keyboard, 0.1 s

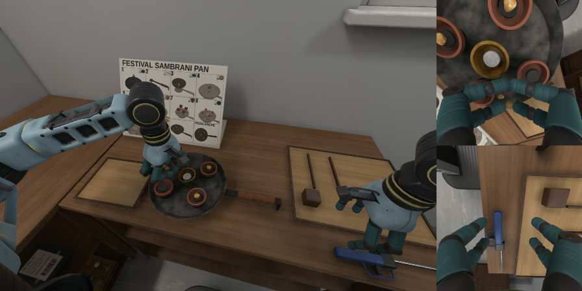R 300 389 142, 0 100 0, 17 0 99, 66, tips 19 -41 132, 19 41 131, -19 41 131, -19 -41 131. L -138 399 291, -1 100 1, -64 0 -77, 0, tips 19 7 108, 19 -7 109, -19 -12 109, -19 13 109. Base. Head 12 45. Camera 493, 0 71 71, 100 0 0

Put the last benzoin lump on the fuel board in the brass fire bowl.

L> d6 f1 s2
